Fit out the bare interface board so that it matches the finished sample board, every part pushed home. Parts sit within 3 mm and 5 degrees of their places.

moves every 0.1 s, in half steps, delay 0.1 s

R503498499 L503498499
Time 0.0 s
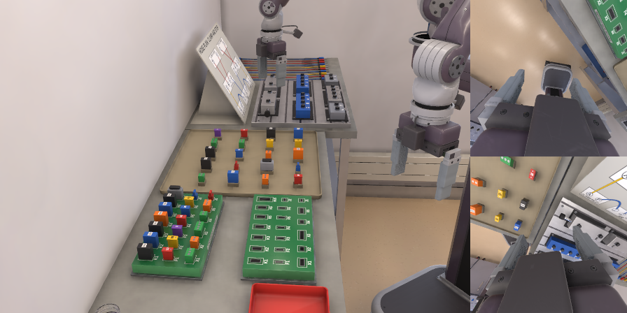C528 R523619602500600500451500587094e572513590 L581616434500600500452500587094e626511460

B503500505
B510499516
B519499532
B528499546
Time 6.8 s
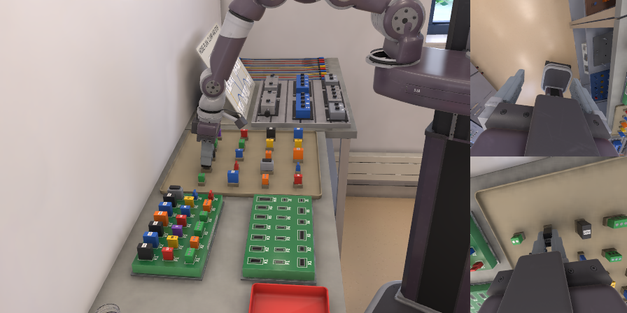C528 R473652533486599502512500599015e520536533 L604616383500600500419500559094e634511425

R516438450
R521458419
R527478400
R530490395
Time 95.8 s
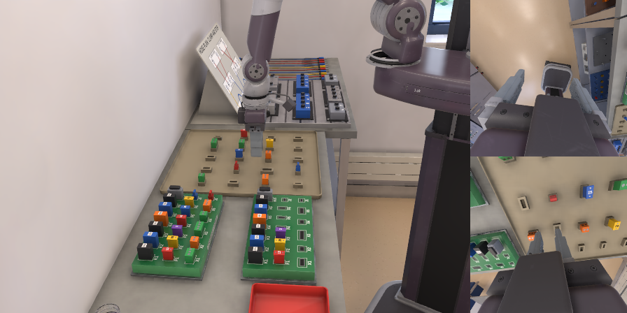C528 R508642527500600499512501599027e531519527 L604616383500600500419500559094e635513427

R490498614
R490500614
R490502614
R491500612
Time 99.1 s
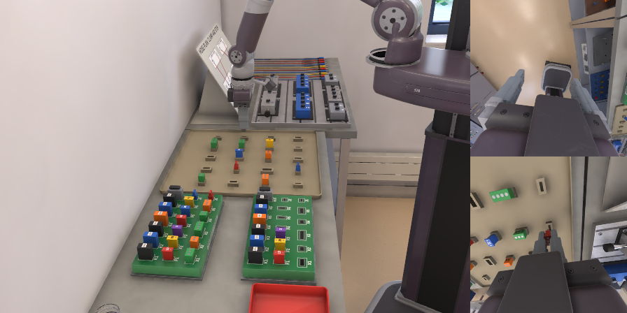C528 R500647582500600500512500599012e531531566 L604616384500600500419500559094e635513426

R510458419
R511478398
R514490392
R516496391
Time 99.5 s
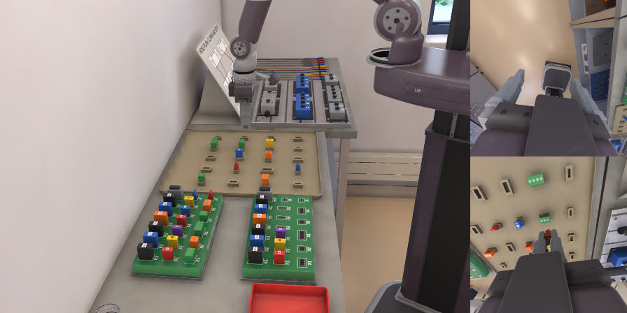C528 R502639561500600501512499599012e533519552 L604616383500600500419500559094e635513426

R518500392
R520500393
R521498395
R520498393
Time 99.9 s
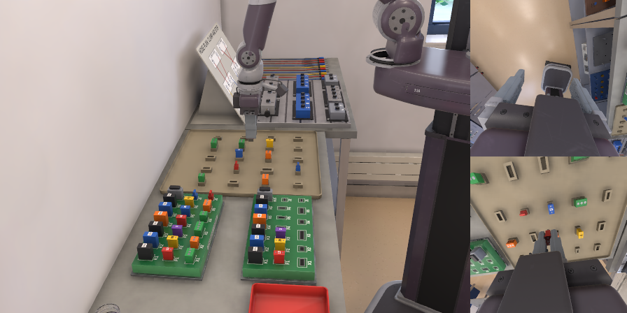C528 R506639541500600501512499599012e532517540 L604616383500600500419500559094e635513427

R519500390
R520502388
R517502389
R514502390
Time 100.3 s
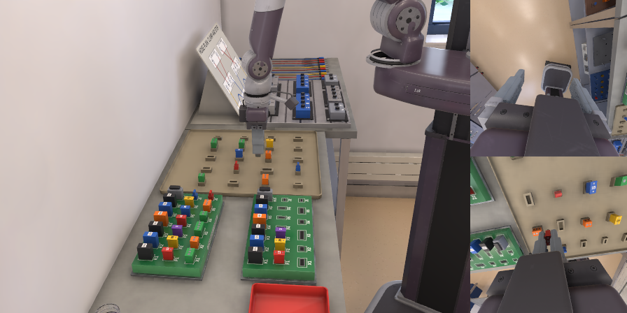C528 R510639514500600501512499599012e534516519 L604616383500600500419500559094e635513427

R516502391
R517500394
R518498396
R518498396
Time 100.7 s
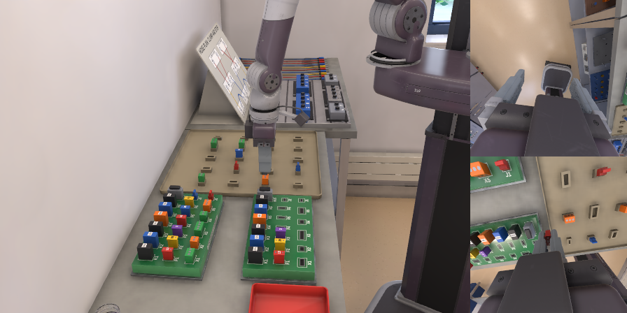C528 R513639494500600501512499599012e537518507 L604616383500600500419500559094e635513427

R517496394
R518496392
R517498389
R514510401
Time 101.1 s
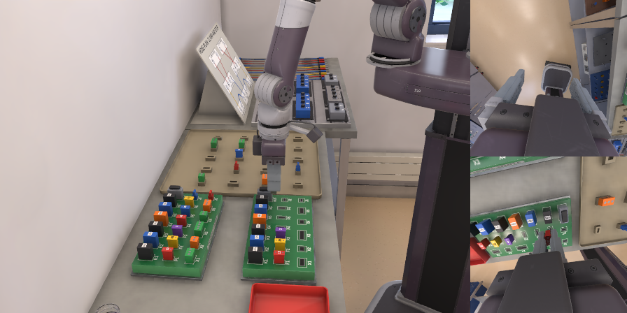C528 R517639471500600501512499599012e543520494 L605616383500600500419500559094e635513427

R512524420
R508534449
R504534476
R503526493
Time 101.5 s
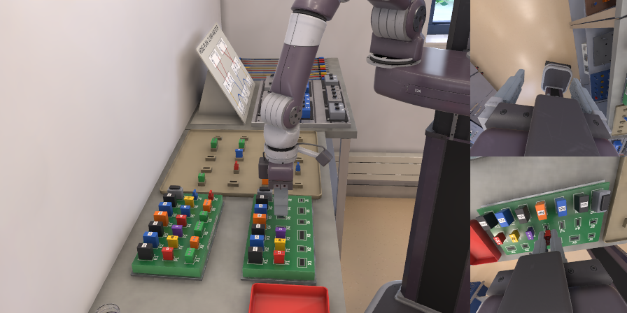C528 R519645456500600501512499599012e545528484 L605616383500600500419500559094e635513427

R503514499
R502506501
hold
hold
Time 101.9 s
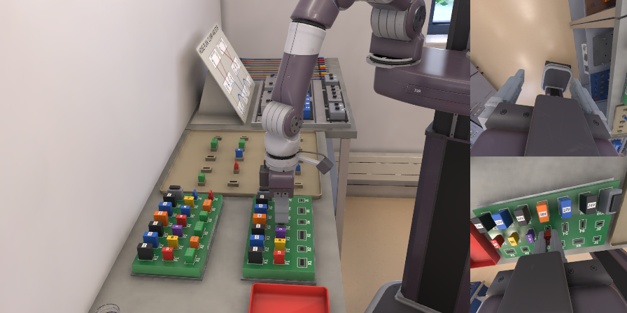C528 R519648456500600500512500599012e545531482 L605616383500600500419500559094e635513427

R502502501
R502508501
R502514501
R500518500
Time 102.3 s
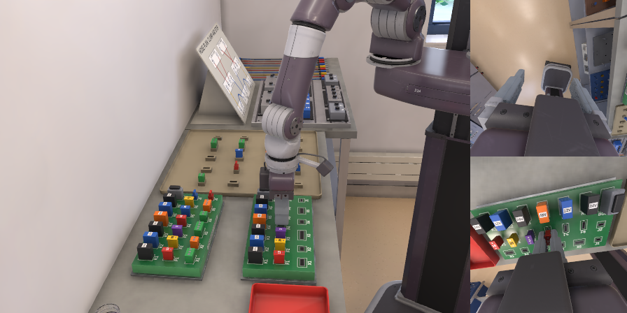C528 R519650456500600500512500599012e544533482 L605616383500600500419500559094e635513427

R502520501
R502522501
R502520501
hold
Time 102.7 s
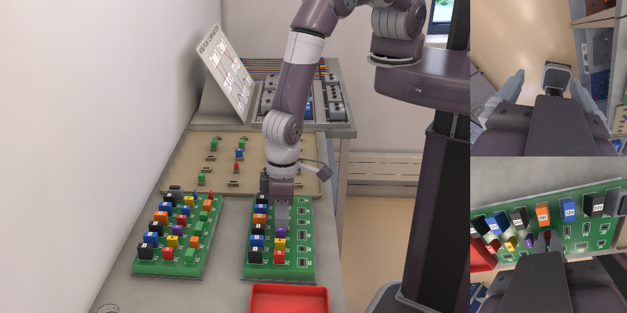C528 R519652456500600500512500599012e544535481 L605615383500600500419500559094e635513427

R502508501
R504502502
R504500502
hold
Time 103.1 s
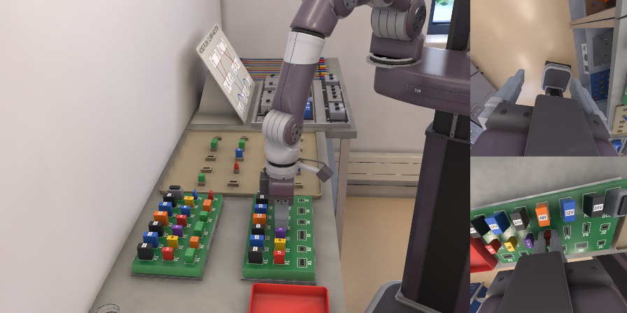C528 R519652456500600500512500599012e544535481 L604616383500600500419500559094e635513427

hold
hold
R502500501500500500515
hold
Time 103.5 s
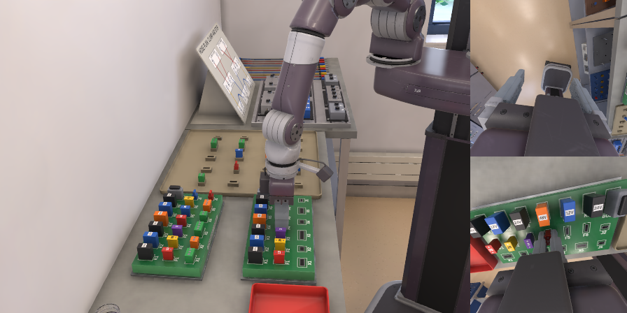C528 R519652456500600500512500599017e544535481 L605616383500600500419500559094e635513427

R502498501
hold
R501494503
R501472503
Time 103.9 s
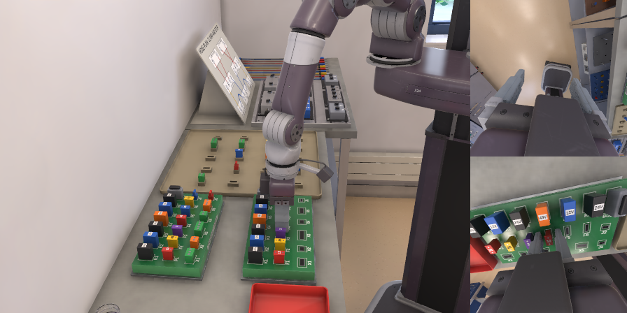C528 R519652455500600500512500599027e544535481 L605616383500600500419500559094e635513427

R501450507
R495452535
R486464566
R478478587
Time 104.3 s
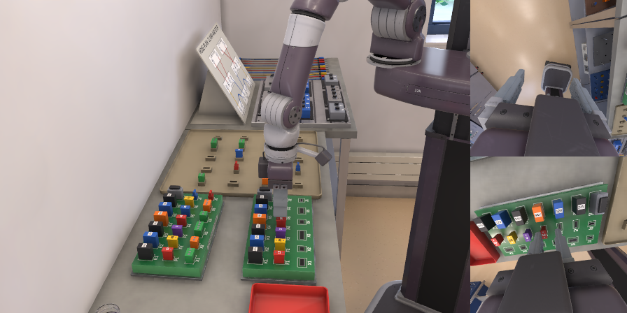C528 R518644460500600500512500599027e545527484 L605616383500600500419500559094e635513427

R478490598
R479496605
R479498609
R479502609
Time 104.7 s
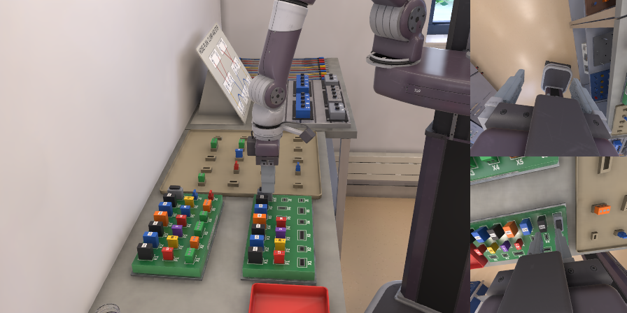C528 R512642484500600499512501599027e538521500 L604616383500600500419500559094e635513427

R478504606
R480502603
R480500603
R481500605
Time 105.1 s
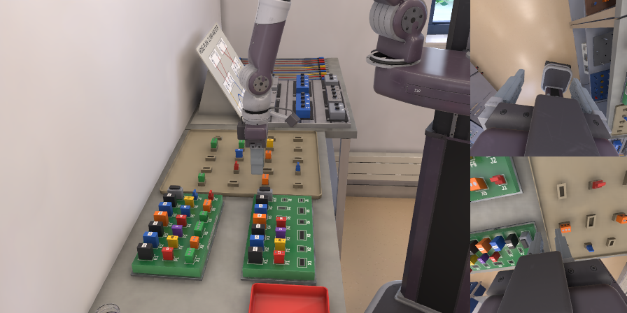C528 R507642507500600499512501599027e533520515 L604616383500600500419500559094e635513427

R480502603
R478500602
R477498604
R476502606
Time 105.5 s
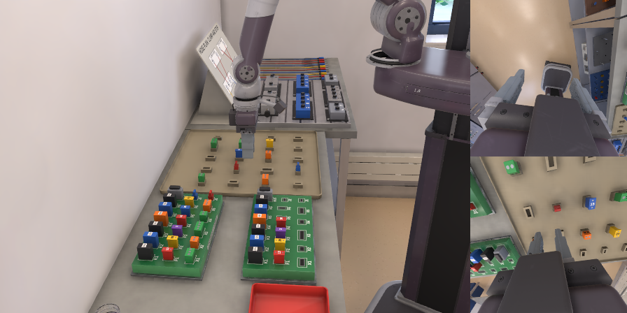C528 R502642526500600499512501599027e530521527 L604616383500600500419500559094e635513427

R477508604
R483516587
R486522564
R493520534
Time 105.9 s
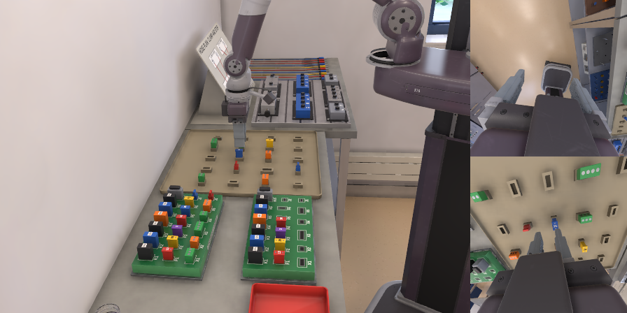C528 R497645545500600499512501599027e528524541 L604615384500600500419500559094e635513427

R499514513
R503506503
hold
hold
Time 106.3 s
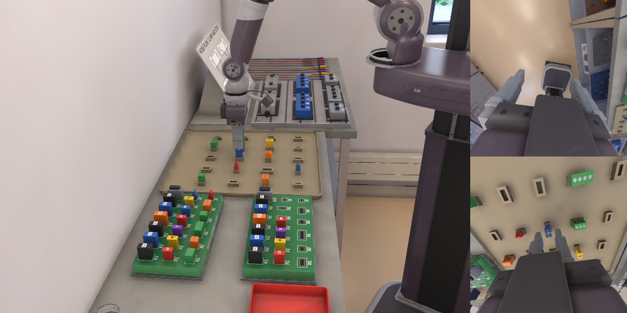C528 R496648548500600500512500599027e526528544 L604616383500600500419500559094e635513426

hold
R502516501
R503534499
R503536499
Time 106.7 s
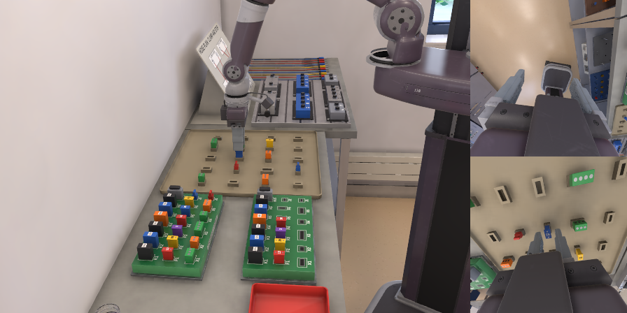C528 R496652548500600500512500599027e525531544 L604616383500600500419500559094e635513427

R503526499
R503512499
hold
hold
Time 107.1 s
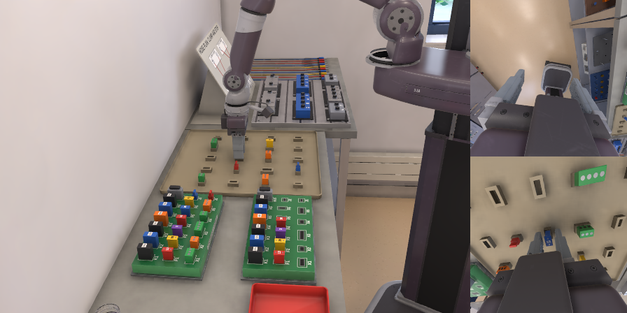C528 R496656548500600500512500599027e524534544 L604616383500600500419500559094e635513427

hold
R502498501500500500473
hold
hold
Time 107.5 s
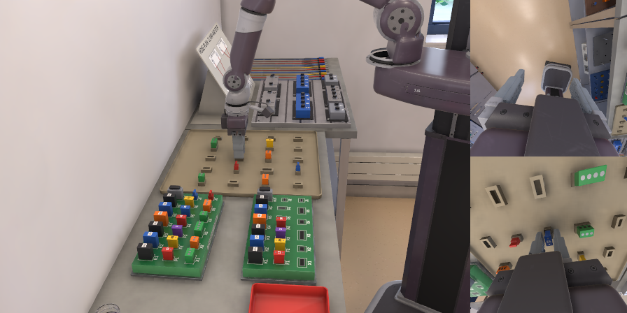C528 R496656548500600500512500599012e524534544 L604616383500600500419500559094e635513427

hold
R504494502
R502478501
R503456499
R504432491
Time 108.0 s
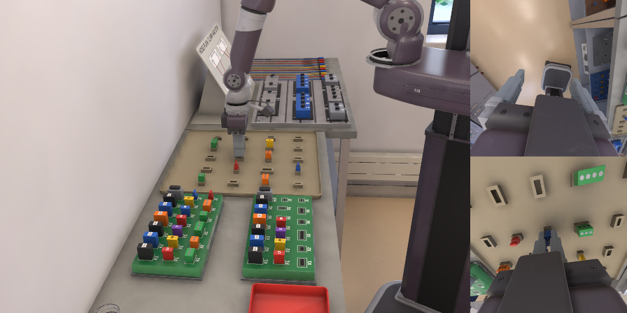C528 R496653548500600500512500599012e526530544 L604616383500600500419500559094e635513427

R509420475
R519436443
R528462409e512458440 Le500504500
R531484393
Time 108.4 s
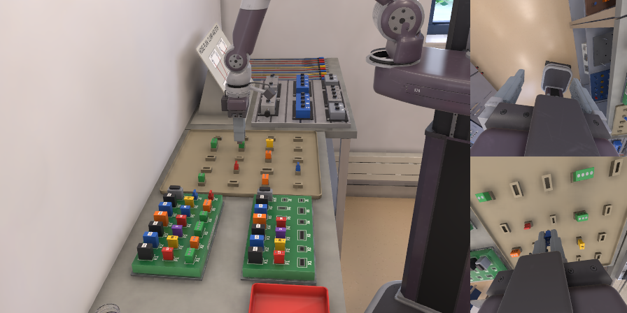C528 R499639539499600501512499599012e530518535 L605616384500600500419500559094e635513427

R531496387498500499500
R535498388
R536496391
R534498390
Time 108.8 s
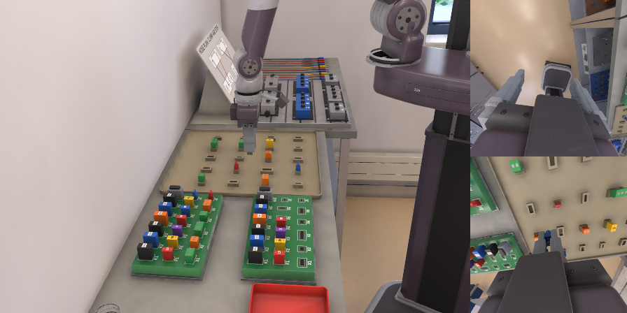C528 R505638516499600501512499599012e534516519 L604616383500600500419500559094e635513427

R531500391
R530500389
R531502387
R533502388
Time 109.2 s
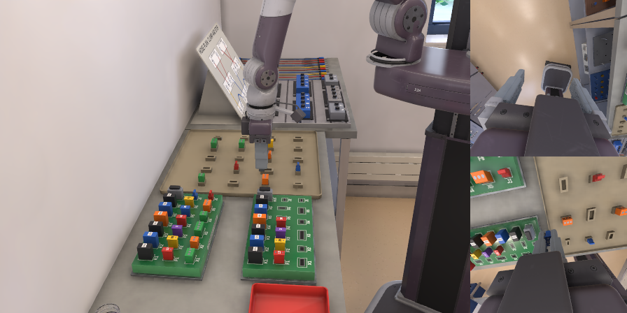C528 R511638495500600501512499599012e537517507 L604616383500600500419500559094e635513427

R537502389
R534514401
R525526419
R516536450
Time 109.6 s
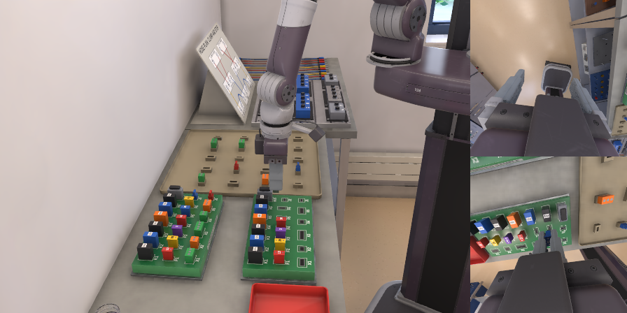C528 R518639472500600501512499599012e543520492 L605616383500600500419500559094e635513427

R508536477
R502526495
R502514501
hold
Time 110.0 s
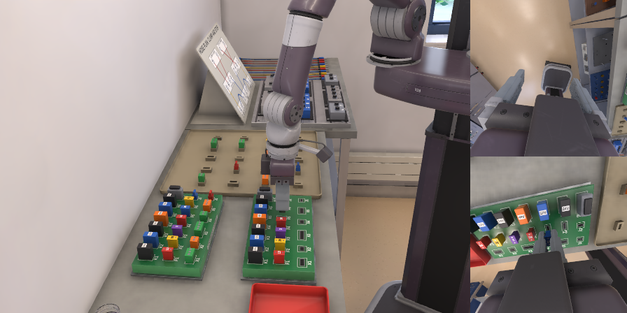C528 R520647465500600500512500599012e543527486 L604616383500600500419500559094e635513427

hold
hold
R500506500
R500512500
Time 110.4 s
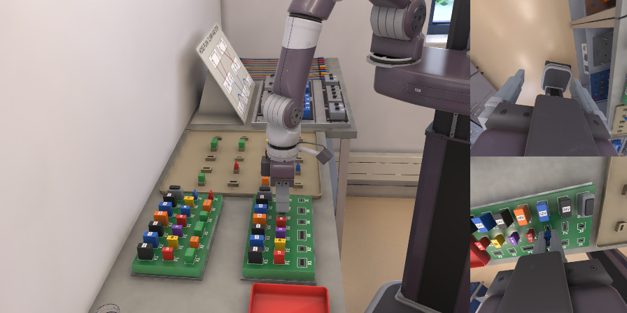C528 R520647465500600500512500599012e543527486 L605616383500600500419500559094e635513427

R502516501
R502518501
R502522501
R502524501
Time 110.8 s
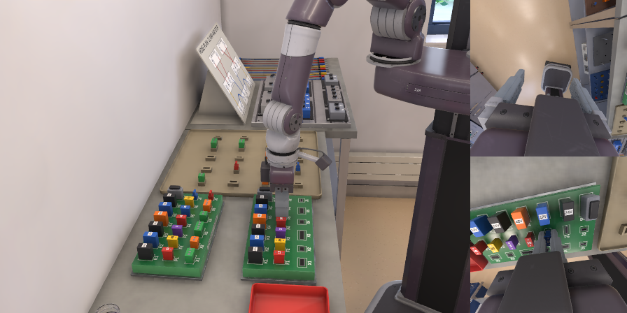C528 R520651465500600500512500599012e543530486 L605616383500600500419500559094e635513427

R502520501
hold
R502508501
R502502501
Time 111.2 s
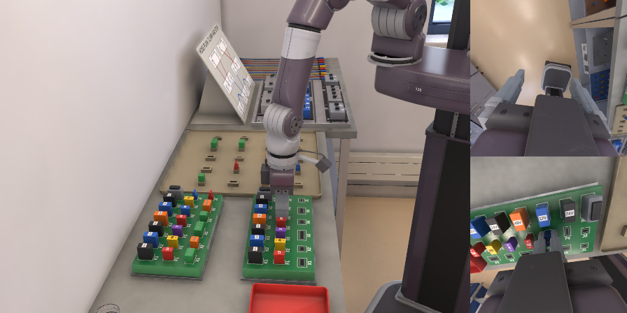C528 R520652465500600500512500599012e542532485 L605616383500600500419500559094e635513427

R504500502
hold
hold
R502498501
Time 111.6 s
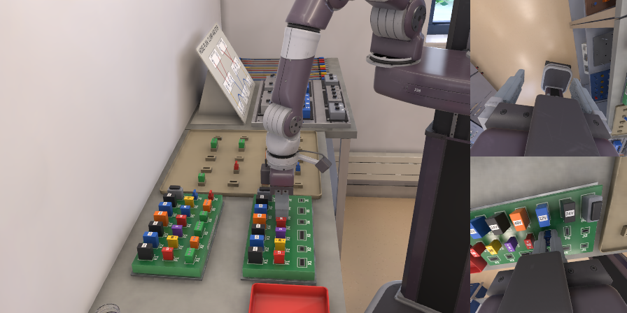C528 R520652465500600500512500599012e542532485 L604616383500600500419500559094e635513427

hold
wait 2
R502498501500500500515
hold
hold
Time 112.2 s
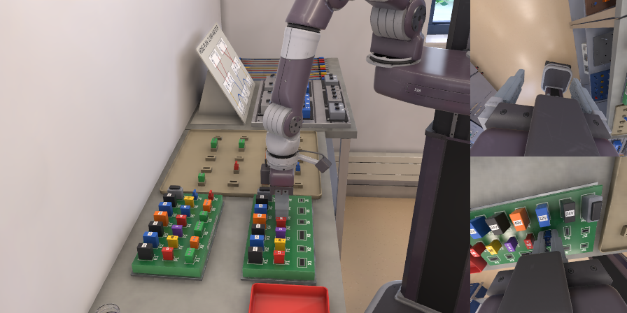C528 R520652465500600500512500599027e542532485 L605616383500600500419500559094e635513427

hold
R503488503
R503466503
R501452513
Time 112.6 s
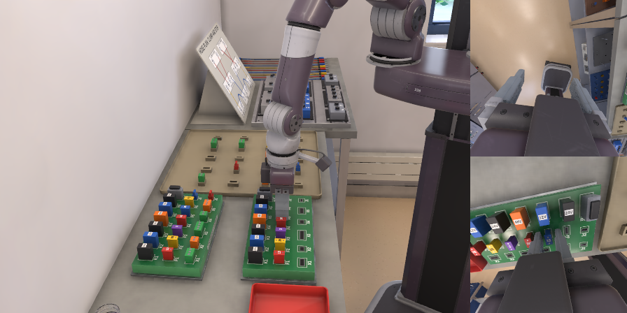C528 R520649465500600500512500599027e543529486 L604616383500600500419500559094e635513427

R502456545
R500468577
R500482597
R501494606
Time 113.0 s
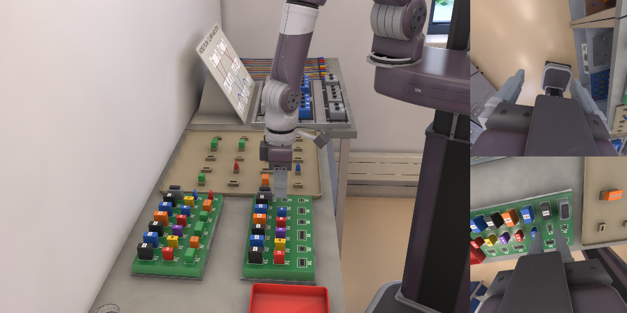C528 R520642476500600500512500599027e543522492 L605616383500600500419500559094e635513427

R503500609
R506502608
R505500610
R503498611
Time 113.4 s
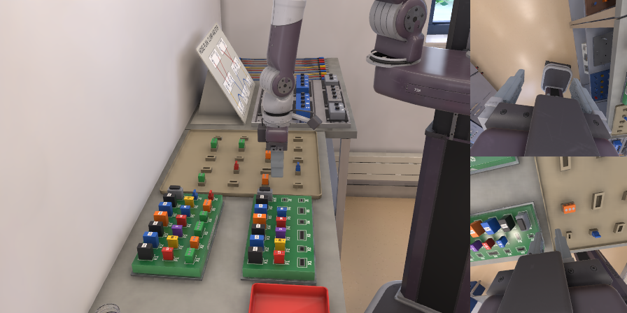C528 R520642503500600499512501599027e537517510 L604616383500600500419500559094e635513427

R502500613
R502500613
R504498612
R506496608
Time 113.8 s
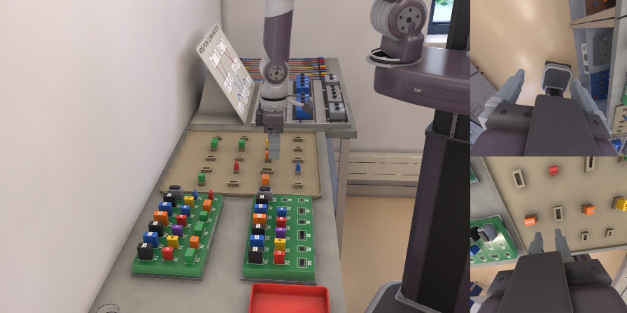C528 R520642523500600499512501599027e534517523 L604616383500600500419500559094e635513427

R503498609
R500500612
R499504609
R501510599
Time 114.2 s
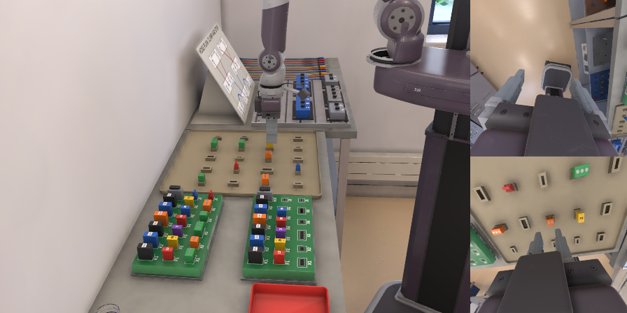C528 R519643549500600499512501599027e534517547 L604616383500600500419500559094e635513427

R504518583
R503522561
R503520532
R501514512
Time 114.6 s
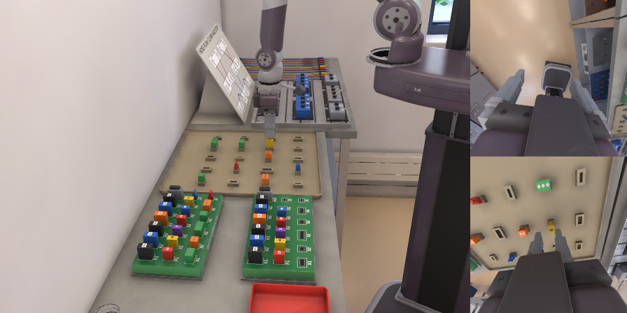C528 R519647562500600499512501599027e534522557 L604615384500600500419500559094e635514427

hold
hold
hold
R504516502
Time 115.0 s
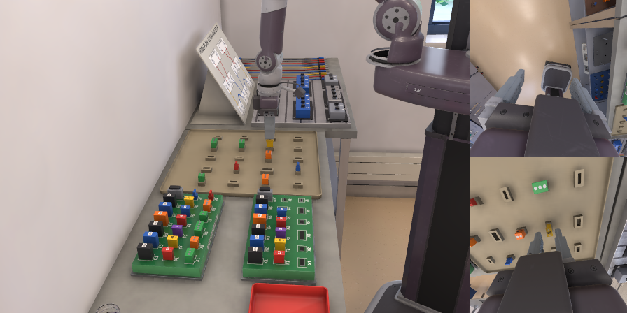C528 R519648563500600500512500599027e534522557 L604616383500600500419500559094e635513427

R504534502
R504534502
R502524501
R504512502
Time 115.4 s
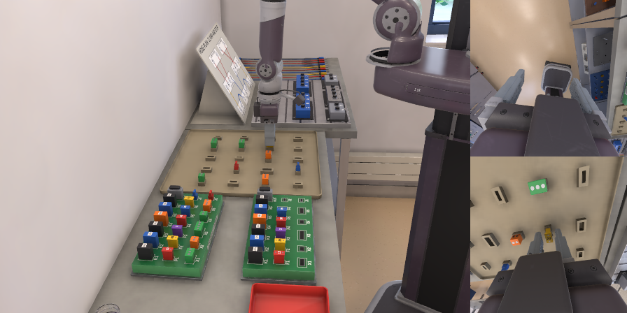C528 R519655563500600500512500599027e532529558 L604616383500600500419500559094e635514427

hold
hold
hold
R502498501500500500473
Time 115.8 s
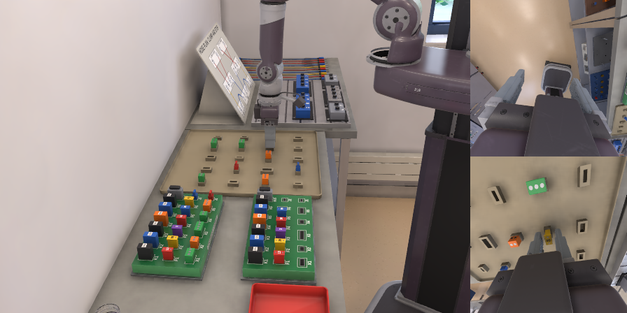C528 R520655563500600500512500599027e532529559 L605616383500600500419500559094e635513427

hold
hold
hold
R503494499
R503480499
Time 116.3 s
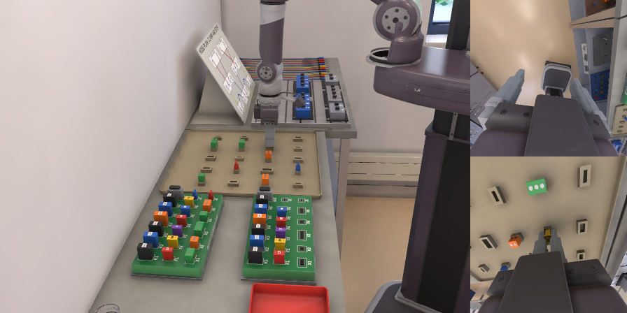C528 R520655563500600500512500599012e532529559 L604616383500600500419500559094e635513427

R503460499
R501438494
R499426482
R502438451
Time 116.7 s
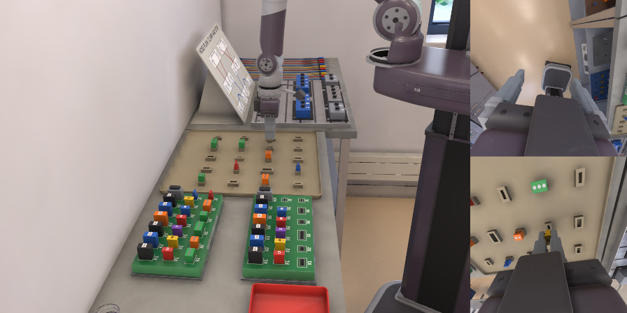C528 R519647562500600500512500599012e534522557 L604616384500600500419500559094e635513427

R503460420
R502482402
R503494396
R504498394
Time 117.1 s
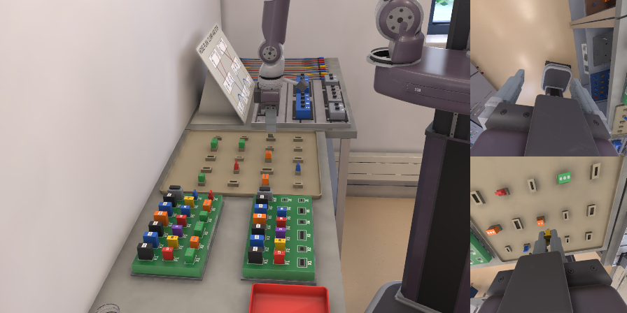C528 R520638544500600501512499599012e536513540 L604616383500600500419500559094e635514427

R506500393
R509500392
R509498392
R506496393
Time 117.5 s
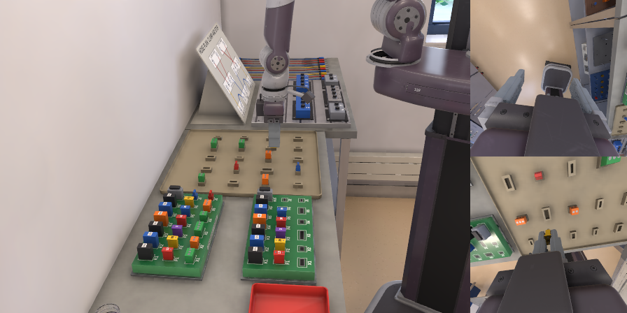C528 R520638525500600501512499599012e537513526 L604616383500600500419500559094e635513427

R502498393
R500498397
R502496398
R500498397
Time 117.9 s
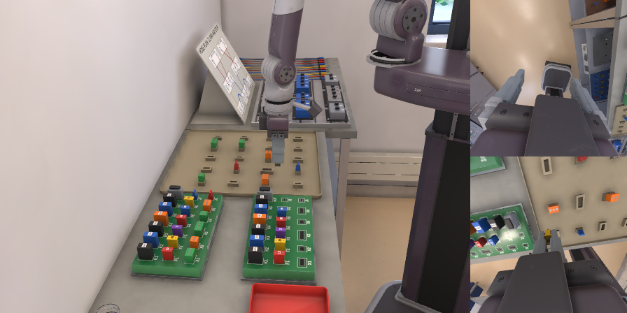C528 R521638499500600501512499599012e541514506 L604616383500600500419500559094e635513427

R500504399
R500516408
R502528422
R502536451
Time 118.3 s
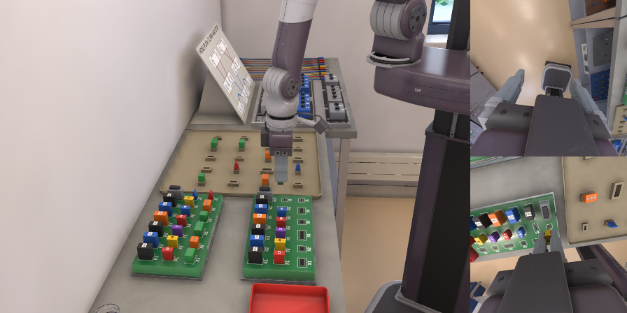C528 R521639481500600501512499599012e543517496 L605616383500600500419500559094e635513427

R500536480
R502526496
R502514501
R502506501
